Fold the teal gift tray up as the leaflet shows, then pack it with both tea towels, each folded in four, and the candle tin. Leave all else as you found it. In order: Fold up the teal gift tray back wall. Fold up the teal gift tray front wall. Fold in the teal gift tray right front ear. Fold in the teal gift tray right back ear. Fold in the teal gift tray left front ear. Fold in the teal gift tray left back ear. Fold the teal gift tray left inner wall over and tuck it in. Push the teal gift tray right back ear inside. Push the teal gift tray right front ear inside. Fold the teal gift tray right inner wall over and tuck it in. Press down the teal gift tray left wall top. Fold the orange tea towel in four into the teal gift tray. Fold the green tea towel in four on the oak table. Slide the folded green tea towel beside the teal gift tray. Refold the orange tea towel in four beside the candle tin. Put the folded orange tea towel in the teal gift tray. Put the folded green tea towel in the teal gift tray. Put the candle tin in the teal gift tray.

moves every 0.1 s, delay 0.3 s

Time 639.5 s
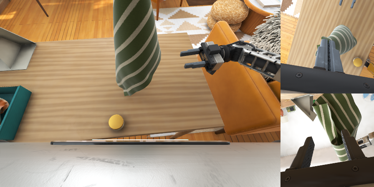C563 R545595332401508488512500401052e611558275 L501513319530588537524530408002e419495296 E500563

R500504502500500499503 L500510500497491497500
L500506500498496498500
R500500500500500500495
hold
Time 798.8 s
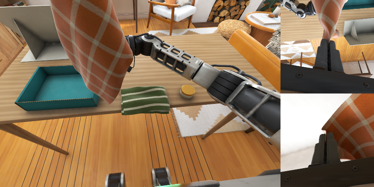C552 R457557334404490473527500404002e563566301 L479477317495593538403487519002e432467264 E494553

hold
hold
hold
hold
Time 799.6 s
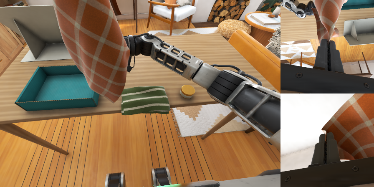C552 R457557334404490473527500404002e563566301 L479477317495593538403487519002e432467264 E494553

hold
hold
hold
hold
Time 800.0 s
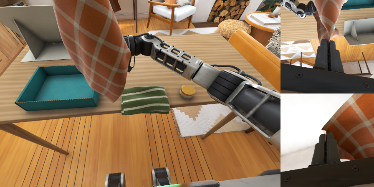C552 R457557334404490473527500404002e563566301 L479477317495593538403487519002e432467264 E494553

E502495
E508474
E519442
E529410
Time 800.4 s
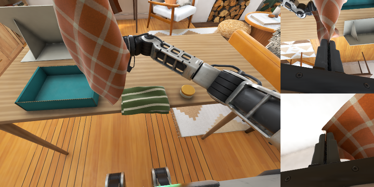C552 R457557334404490473527500404002e563566301 L479477317495593538403487519002e432467264 E494553

E535392
E534393
E527415
hold
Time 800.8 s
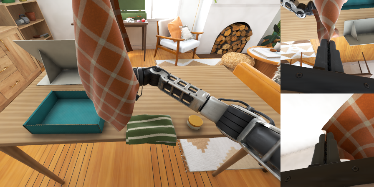C538 R466563335402490481519500402002e569572293 L487483316498593538405487527002e435473267 E499538

hold
hold
hold
hold
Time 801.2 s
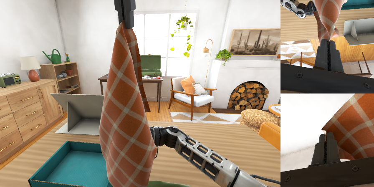C518 R478571338401490492508500400002e576580284 L497491317502593538408487538002e440481273 E505518

hold
hold
hold
hold
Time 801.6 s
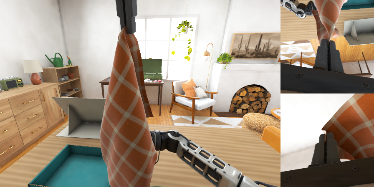C517 R479572338401490493507500400002e577581284 L497492317503593538409487538002e441482274 E506517

hold
hold
hold
hold
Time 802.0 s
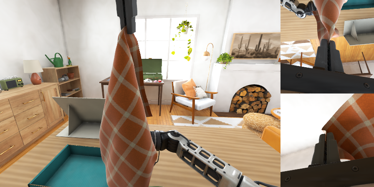C517 R479572338401490493507500400002e577581284 L497492317503593538409487538002e441482274 E506517

hold
hold
hold
hold
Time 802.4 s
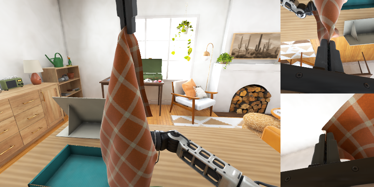C517 R479572338401490493507500400002e577581284 L497492317503593538409487538002e441482274 E506517

L494499505500499500500
L488497511500498499500
L486496513500498499500
R500500500500499500528 L487495513500498499500
L487495513500497499500
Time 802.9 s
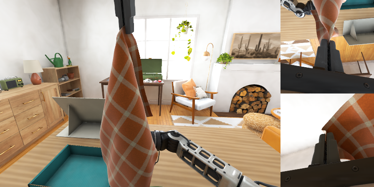C517 R479572338401490493507500400002e576581284 L496491318502593538408487537002e440482274 E506517

R500500500500500500527 L486495513500497499500
L486495512500497499500
R502500500500500500504 L487496511500498499500e498499499
R509501501 L489498509500498499500
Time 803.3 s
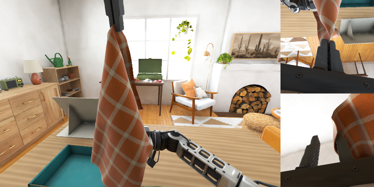C517 R479572338401490492508500400045e576580284 L490489324503593538406489534002e439483275 E506517

R518502501500500500505 L490499506500498499500
R529503501 L491500505500498500500
R537504499 L492500505500498500500
R540505495 L492500505500497499500
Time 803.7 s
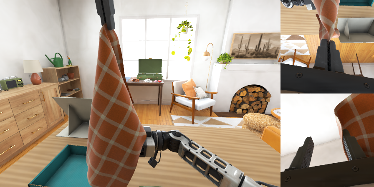C517 R481572338401490492508500400059e577581284 L484488328503593538405491530002e438483275 E506517

R539505491 L491500505
R538505488 L491500505500498499500
R537505486500500500504 L491500505500498499500
R533505486500502501500e527500480 L491500505500498499500
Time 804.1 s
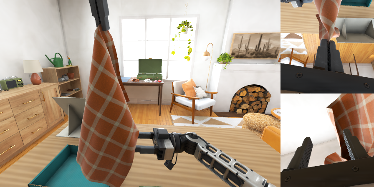C517 R497574337401490492508500400059e587581279 L481488330502593538404492527002e436484276 E506517

R527504486500504501500e526500478 L491500505500497499500
R517503486500507500497 L495500503500494498500
R508502487500511500500 L499500501500490496500
R503501487500513500500 L500499500500487495500
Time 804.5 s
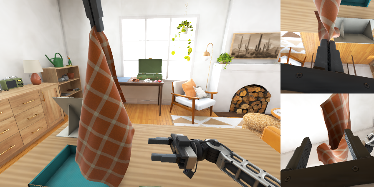C517 R512576331401490495505500400063e599583271 L477488333503593538403493524002e434485276 E506517

R501500487500514500500 L500499500500487495500
R500500486500514500500 L500500500500486494500
R500500486500514500500 L500500500499485494500
R500500486500515500500 L500500500499484493500e501498496
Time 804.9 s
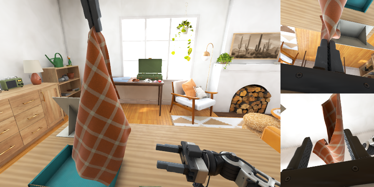C517 R516577325401490512488500401060e608584259 L476488333502593538400499509002e434485276 E506517

R501500486500515500500 L501500500500483493500
R501500486500514500500 L500500499500482493500
R501500486500514500500 L500500500499482493500
R502500487500514500500 L500500500499481492500
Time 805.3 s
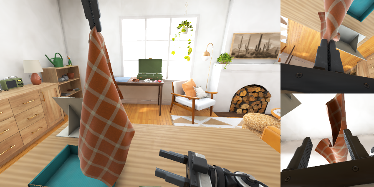C517 R516577319406490533467500406060e615585248 L476488333503593538401509486002e434484276 E506517

R502500487500514500500 L500500500499480492500
R501500489500511501500 L500500500500480492500
R501500492500508500500 L500500500500481492500e500497496
R501500496500504500500 L500500500500488495500
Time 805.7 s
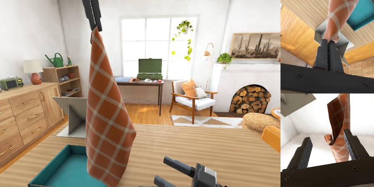C517 R517577313415491552447500415060e618585238 L476488333502593537411519459002e434484275 E506517

hold
L500500500
hold
hold
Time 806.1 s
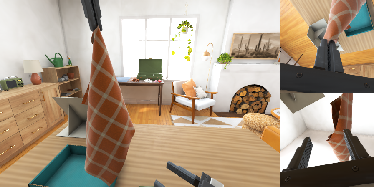C517 R517577310421490561439500421060e618586234 L476488333502593538424526440002e434483274 E506517

hold
L500500500499490496500
L500500500499480492500
L500500500499477491500
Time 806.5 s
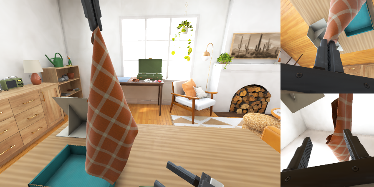C517 R517577310421490561439500421060e618586234 L476488333502593538424526441002e434483274 E506517

L500500500500477491500
L500500500500476490500e500497496
L500500500499476490500
L500499500499476490500
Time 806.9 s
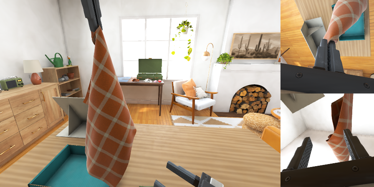C517 R517577310421490561439500421060e618586234 L476488333502593537446532422002e435483274 E506517

L500500500499475490500
L500500500499475490500
L500500499499475490500e500497496
L500500500500474490500
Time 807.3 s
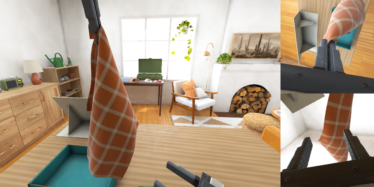C517 R517577310421490561439500421060e618586234 L476488333502593537483537409002e435482273 E506517

L500500500500474490500
L501500500499474489500
L501499500499474489500
L500499500499474489500e501497495
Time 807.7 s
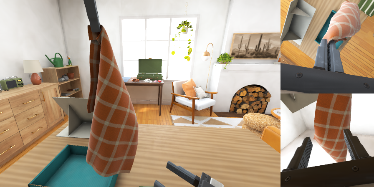C517 R517577310421490561439500421060e618587234 L476488333502593537524536410002e435481272 E506517

L500500500499474489500
L500500499499474490500
L500500500500474490500
L500500500500474489500
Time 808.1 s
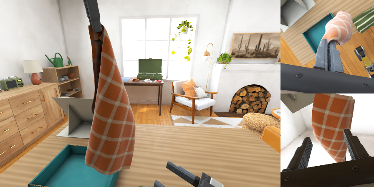C517 R517577310421490561439500421060e618587233 L476488333503593537562527426002e435481271 E506517

L499500500499474489500e502497495
L499500500499474489500
L501499500499474490500
L500500500499474490500
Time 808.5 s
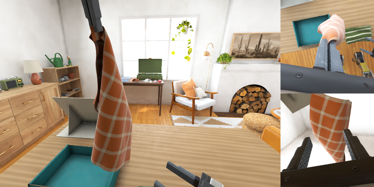C517 R517577310421490561439500421060e618587233 L476488333503593537589515456002e435480270 E506517

L500500500499476490500
L499500500500485494500
hold
L500500500
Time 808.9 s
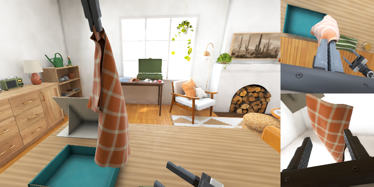C517 R517577310421490561439500421060e618587233 L476488333503593537600500493002e436479268 E506517

hold
hold
L500500500500498499500
L500500500500489495500
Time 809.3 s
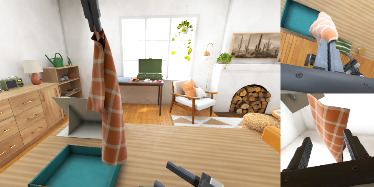C517 R517577310421490561439500421060e618587233 L476488333503593537600496502002e436479268 E506517

L500500500500480492500
L500500500499476490500
L501500500499476490500
L500500500499476490500
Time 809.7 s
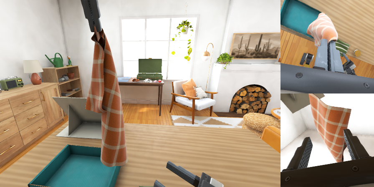C517 R517577310421490561439500421060e618587233 L476488333503593537599491513002e436479268 E506517

L500500500499477491500
L500500500499477491500
L500500500500477491500e498501502
L500500500500478491500
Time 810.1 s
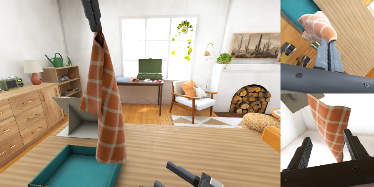C517 R517577310421490561439500421060e618587234 L476488333503593537586478547002e436478267 E506517

L499500500499479491500
L500500500499479492500
L501500500500480492500
L500500500500481492500
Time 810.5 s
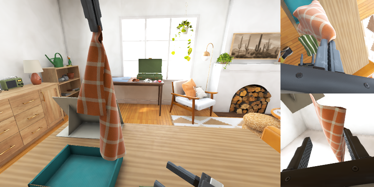C517 R517577310421490561439500421060e618587233 L476488333503593537562469572002e436479267 E506517

L499500500499481492500e499501502
L500499500499482493500
L500500500500483493500
L500500499500484494500
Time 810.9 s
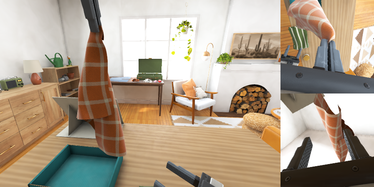C517 R517577310421490561439500421060e618587234 L476488333503593538534464587002e436478267 E506517

L500499500499484494500
L500499500499485494500
L500501500500486495500
L500500500500488495500e497502503
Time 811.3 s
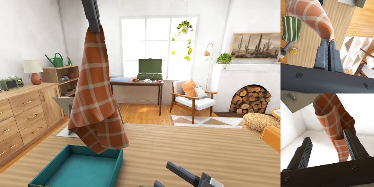C517 R517577310421490561439500421060e618587234 L476488333503593538507462592002e436478267 E506517

L500500500500489495500
L500500501500493497500
hold
hold
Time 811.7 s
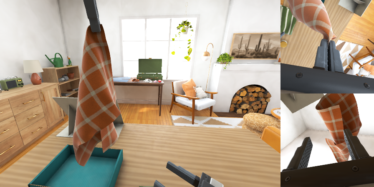C517 R517577310421490561439500421060e618587234 L476488333503593538485463592002e436479267 E506517

hold
hold
hold
E500511
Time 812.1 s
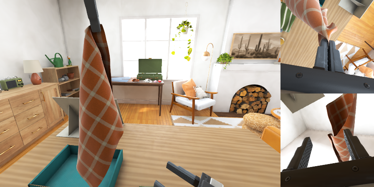C517 R517577310421490561439500421060e618587233 L476488333503592538481463591002e436479268 E506517

E500535
E500561
E500571
E500558
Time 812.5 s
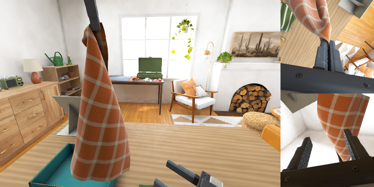C518 R517576310421490561439500421060e618586233 L476488333503592538481463591002e436478268 E506519

hold
hold
hold
hold
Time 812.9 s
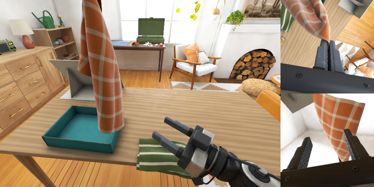C534 R517570310421490560439500421060e618579234 L476481334503592538481463591002e436472268 E506534

hold
hold
hold
hold
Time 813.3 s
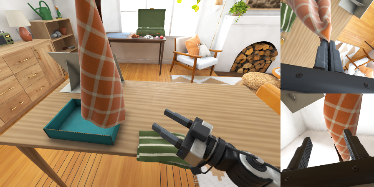C535 R517569311421490560439500421060e618579234 L476480334503592538481463591002e436471268 E506536

hold
hold
hold
hold
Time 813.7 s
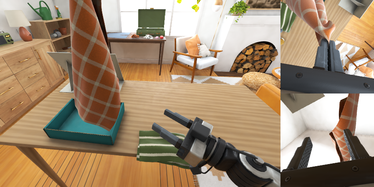C535 R517569311421490560439500421060e618579234 L476480334503592538481463591002e436471268 E506536

hold
hold
hold
hold
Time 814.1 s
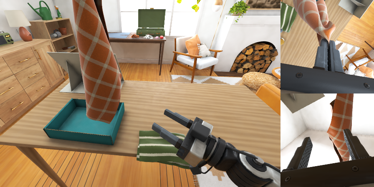C535 R517569311421490560439500421060e618579234 L476480334503592538481463591002e436471268 E506536

hold
hold
hold
hold
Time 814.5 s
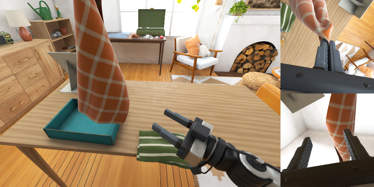C535 R517569311421490560439500421060e618579234 L476480334503592538481463591002e436471268 E506536

hold
hold
hold
hold
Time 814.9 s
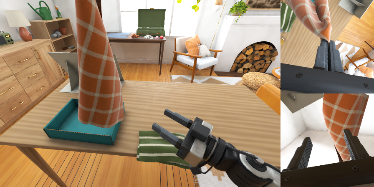C535 R517569311421490560439500421060e618579234 L476480334503592538481463591002e436471268 E506536

hold
hold
hold
hold
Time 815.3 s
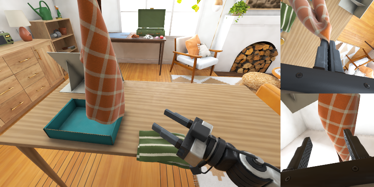C535 R517569311421490560439500421060e618579234 L476480334503592538481463591002e436471268 E506536

hold
hold
hold
hold
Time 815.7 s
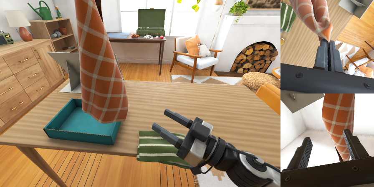C535 R517569311421490560439500421060e618579234 L476480334503592538481463591002e436471268 E506536

hold
hold
hold
hold
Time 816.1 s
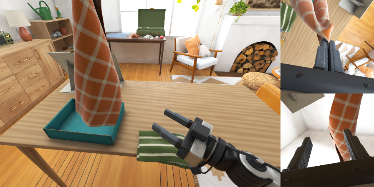C535 R517569311421490560439500421060e618579234 L476480334503592538481463591002e436471268 E506536

hold
hold
hold
hold
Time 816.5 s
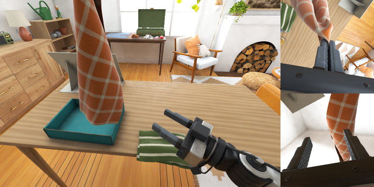C535 R517569311421490560439500421060e618579234 L476480334503592538481463591002e436471268 E506536

hold
hold
hold
hold
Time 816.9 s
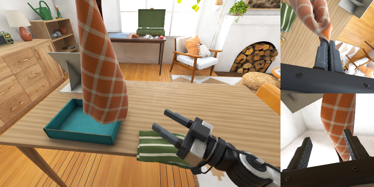C535 R517569311421490560439500421060e618579234 L476480334503592538481463591002e436471268 E506536

hold
hold
hold
hold
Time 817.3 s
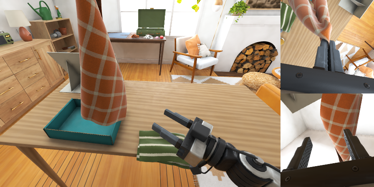C535 R517569311421490560439500421060e618579234 L476480334503592538481463591002e436471268 E506536

hold
hold
hold
hold
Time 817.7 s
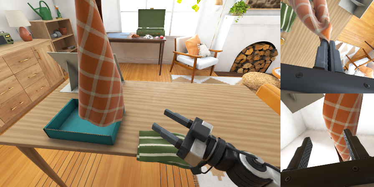C535 R517569311421490560439500421060e618579234 L476480334503592538481463591002e436471268 E506536

hold
hold
hold
hold
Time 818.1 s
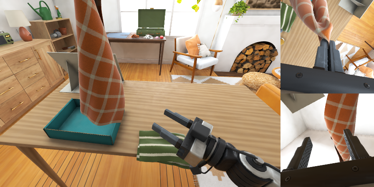C535 R517569311421490560439500421060e618579234 L476480334503592538481463591002e436471268 E506536

hold
hold
hold
hold
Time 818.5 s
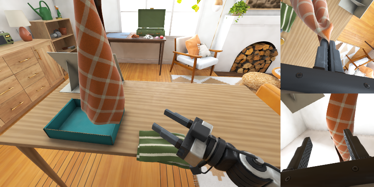C535 R517569311421490560439500421060e618579234 L476480334503592538481463591002e436471268 E506536

hold
hold
hold
hold
